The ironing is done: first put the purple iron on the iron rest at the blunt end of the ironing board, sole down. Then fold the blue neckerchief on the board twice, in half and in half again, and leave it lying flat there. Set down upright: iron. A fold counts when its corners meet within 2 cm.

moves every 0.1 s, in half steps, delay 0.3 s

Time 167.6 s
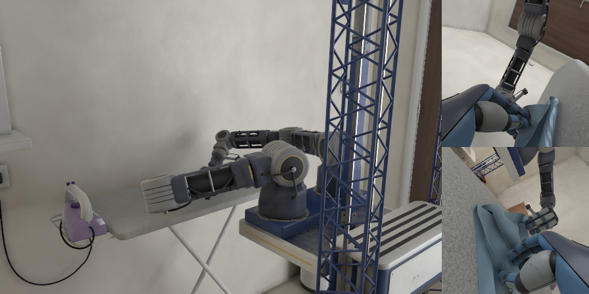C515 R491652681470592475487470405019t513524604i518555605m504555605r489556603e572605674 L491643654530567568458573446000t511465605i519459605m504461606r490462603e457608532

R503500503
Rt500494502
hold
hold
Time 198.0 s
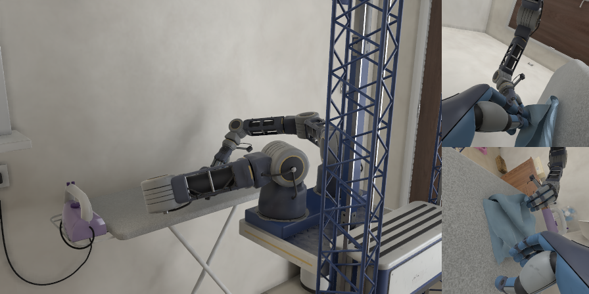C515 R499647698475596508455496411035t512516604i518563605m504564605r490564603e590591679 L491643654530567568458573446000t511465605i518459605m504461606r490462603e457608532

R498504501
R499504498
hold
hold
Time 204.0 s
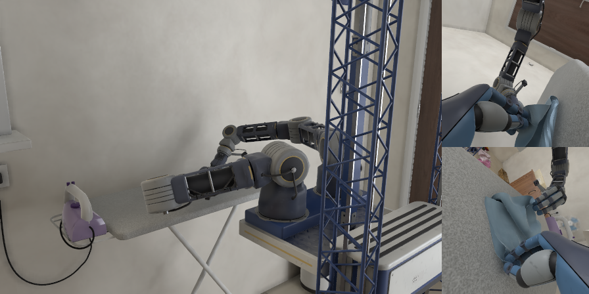C515 R495654692477597504461495408000t513537602i517547604m504547604r490545603e583595678 L491643654530567568458573446000t511465605i518459605m504461606r490462603e457609532

R503496503t500488502i500507501m500507501r500509500
R503494500t500488502i500508501m500507501r500509500
R502490499t500491501i500510501m500506501r500507500
R502486499t500493500i500506500m500505500r500506500e503500500 Le500498500
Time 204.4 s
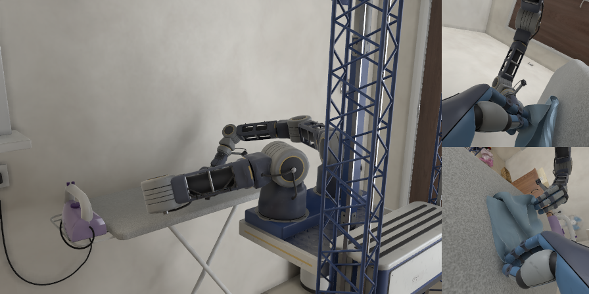C515 R496653693478597504461495408008t513530603i517550605m504552605r490551602e583594678 L491643654530567568458573446000t511465605i518459605m504461606r490462603e456609532

R503484500t500494500i500505500m500505500r500505500e504498499
R501484502t500495500i500503500m500505500r500504500e502498499
R501488502r500503500e497496500
R501492502e499494498
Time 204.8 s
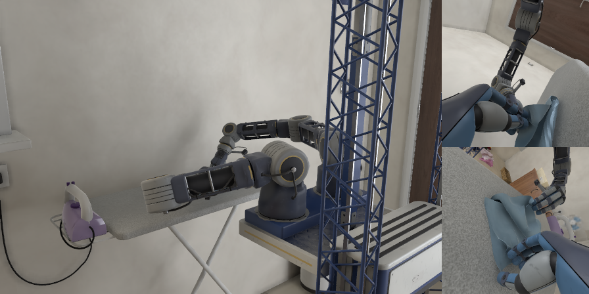C515 R496651693478597504461495408026t513520604i518559605m504559605r490559602e584594678 L491643654530567568458573446000t511465605i518459605m504461606r490462603e457608532

R503492500e502496499
hold
R502498499
hold
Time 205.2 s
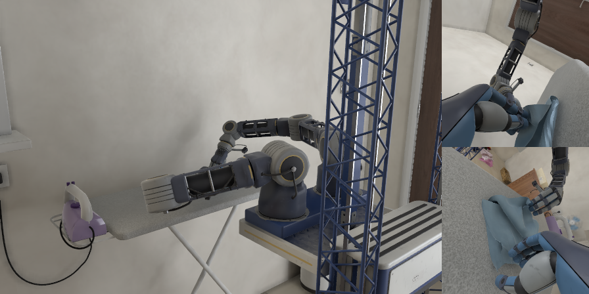C515 R496650694478597504461495408032t513517604i518561606m504562605r490562603e584593678 L491643654530567568458573446000t511465605i518459605m504461606r490462603e457608532

hold
R514494507t500501500i500499500m500499500r500499500 L501492504497502503500
R524490516 L501486510491504505500
R536488524 L499482517487504506500
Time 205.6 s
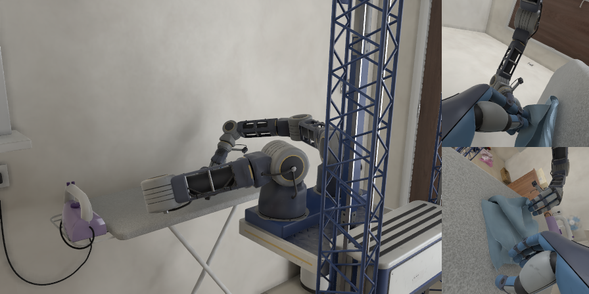C515 R496649694478597504461495408032t513517604i518561606m504562605r490562603e584593678 L491643654530567568458573446000t511465605i518459605m504461606r490462603e457608532

R546488529 L498482523484506509500
R551490533 L499480533479508512500
R551494533 L498482538476508515500
R551496533 L499484543476508515500
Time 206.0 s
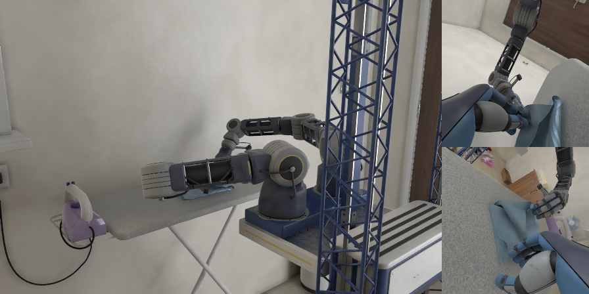C515 R503647699478597504461495408030t513518604i518560606m504561605r490561603e588592679 L491640657529575560453566441000t511465606i518459605m504461606r490462603e454596539

R549498530e524508501 L501490544476508515500
R538498523 L502494546476510515500
R527500516 L502496546476510515500
R514498507 L502500543476508515500
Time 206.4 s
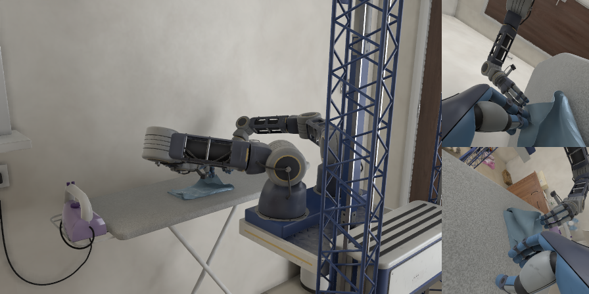C515 R514647706477597504461495408030t513518604i518560606m504561605r490561603e594592679 L490638666523587543442548434000t511465606i518459605m504461606r490462603e456574558

L504506541476508515500
L505508543476508515500
L506510542476508515500
L508514538478508514500
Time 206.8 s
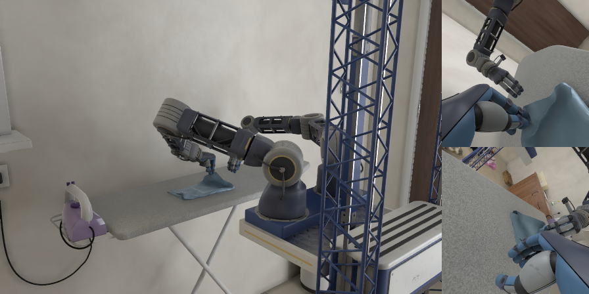C515 R518647709477597504461495408030t513518604i518560606m504561605r490561603e596592679 L490639676515596525433529431000t511465606i518460605m504461606r490462603e465560578

R502498499 L507516533479508512500
L506514526485506510500
L507512520492502506500
L505510512
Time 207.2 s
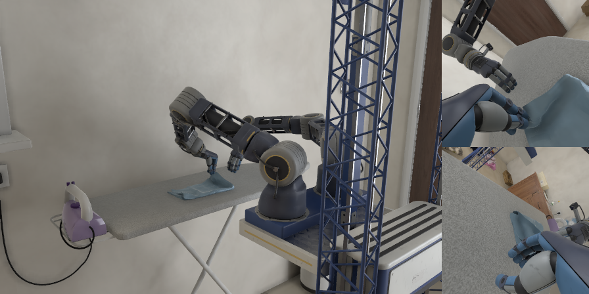C515 R518647709478597504461495408030t513518604i518560606m504561605r490561603e596592679 L491643684507600507427510433000t511464605i518460605m504461606r490462603e476557596

L504508507
L503504503500500500500
hold
hold
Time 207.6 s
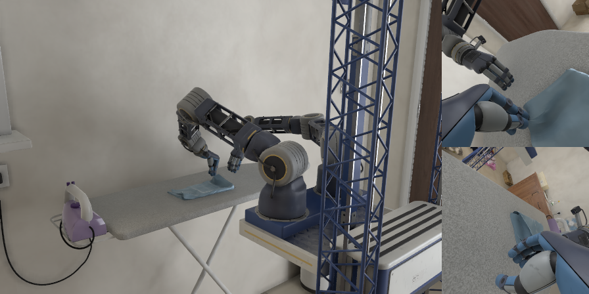C515 R518647709478597504461495408030t513518604i518560606m504561605r490561603e596592679 L492645687504600504426505433000t511464605i518460605m504461606r490462603e479558601

hold
hold
R499494498496502508500 L500500500
R494490500493504516500 L500504503
R493488501490504522500 L500508506
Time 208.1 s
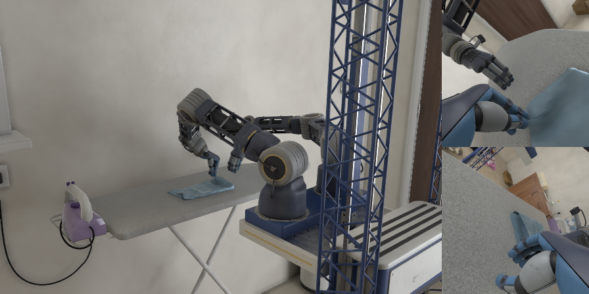C515 R518647709478597504461495408030t513518604i518560606m504561605r490561603e596592679 L492645687504600503426505433000t511464605i518460605m504461606r490462603e479559602

R493488501488504526500 L500510506
R493488501485506529500 L500510506
R491488502486506527500 L500510503
R494490502490504522500 L501508502
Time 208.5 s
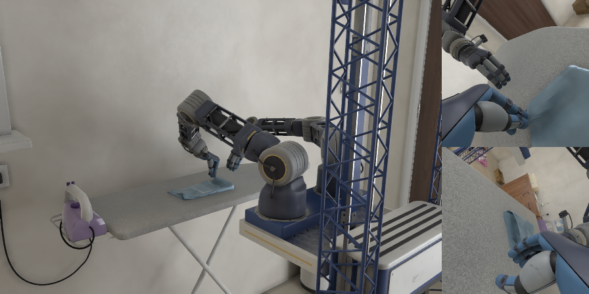C515 R516645709463593498461482410030t513518604i518560606m504561605r490561603e599597679 L492647689504600503426505433000t511464605i518460605m504461606r490462603e479561603

R497492500492502515500 L500506500
R499496498495502510500
hold
R500498497500500500500
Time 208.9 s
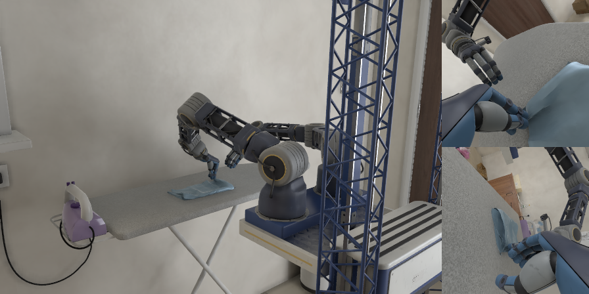C515 R514643709449585492462469413030t513518604i518560606m504561605r490561603e600602679 L492649690504600503426505433000t511464605i518460605m504461606r490462603e479562604

hold
L502498499
hold
Lt503486496i499505498m500504498r500499500
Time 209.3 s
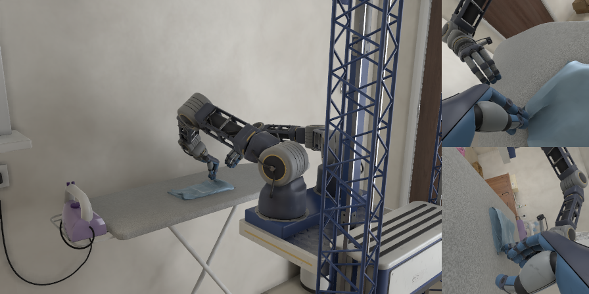C515 R513643709446584491462466414030t513518604i518560606m504561605r490561603e600603678 L492650690504600503426505433000t511464605i518460605m504461606r490462603e479563604

Lt502494498i499500500m500498499r500495500
Lt502503499i500491501m499491500r500493499
Lt502507499i500490501m500489500r500492499
Lt502507499i500489500m500493500r500492500
Li500495499
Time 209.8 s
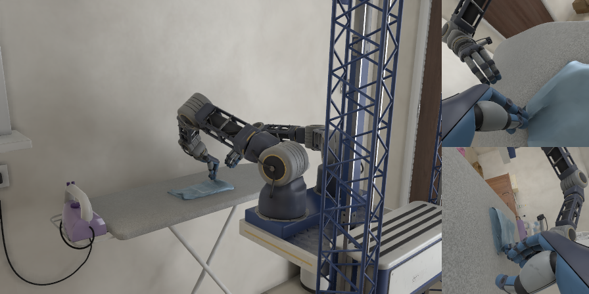C515 R513643709446584491462466414030t513518604i518560606m504561605r490561603e600603678 L492650690504600503426505433000t511465605i518459605m504457606r490458602e479563604

Lt500502500
hold
Lt500504500i500496500m500496500r500496500
Lr500496500
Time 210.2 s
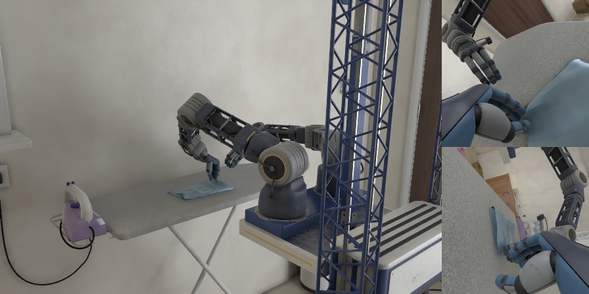C515 R513643709446584491462466414030t513518604i518560606m504561605r490561603e600603678 L492650690504600503426505433008t512471604i518450605m504450606r490450602e479563604

Li500497500
hold
L502496499t500503500i500497500m500497500r500496500
L502492499t500503500
L499484496
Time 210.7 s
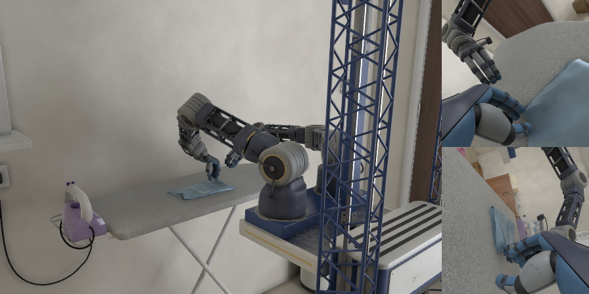C515 R513643709446584491462466414030t513518604i518560606m504561605r490561603e600603678 L492650690504600503426505433016t512475604i518446605m504447606r490446602e479563604

L494472490
L485464476e500470482
L474462459
L461464441500498500500t500504500i500497500m500496499r500497500
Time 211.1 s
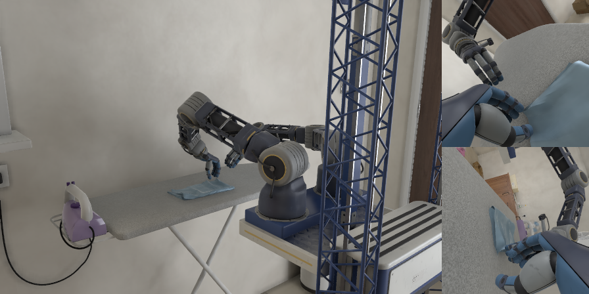C515 R513643709446584491462466414030t513518604i518560606m504561605r490561603e600603678 L492648689504600503426505433021t512477604i518444605m503444606r490443602e479562603

L450470425498492501500
L445476416498486501500t500507500i500494500m500493500r500494500
L442484413498484501500
L442490410497484500500t500507500i500493500m500493500r500493500
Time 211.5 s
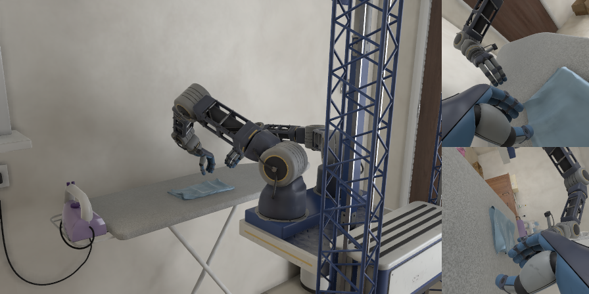C515 R513643709446584491462466414030t513518604i518560606m504561605r490561603e600603678 L483639677503600503428505431026t512480604i518441605m503441605r489440602e476552592

L444496409497486500500
L445500410498486501500t500507500i500493500m500494500r500493500
L445502410497484503500
L448504408497484503500t501507500i500493500m500494500r500494500
